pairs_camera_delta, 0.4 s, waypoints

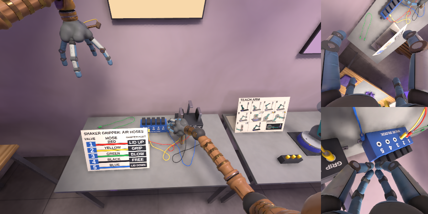R 79 130 1073, -57 -14 81, -50 -72 -48, 11, tips 0 -16 179, 15 0 179, 0 15 179, -16 0 178. L -361 -221 666, 0 72 69, 100 -3 3, 195, tips 0 110 179, 110 0 179, 0 -110 179, -110 0 179. Base. Camera 962, 0 -72 -70

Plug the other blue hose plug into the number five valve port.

R: position x=+6 y=+11 z=-2 rotation rx=+6.0 ry=-3.6 rz=-6.0 grip=+1 thumb thumb_x=+0 thumb_y=+0 thumb_z=-1 index index_x=+1 index_y=+0 index_z=+0 middle middle_x=+0 middle_y=+0 middle_z=+0 ring ring_x=+0 ring_y=+0 ring_z=+0 | L: position x=+0 y=+0 z=+0 rotation rx=+0.1 ry=+0.0 rz=+0.0 | base forward=+0 left=+0 turn_left=+0.0
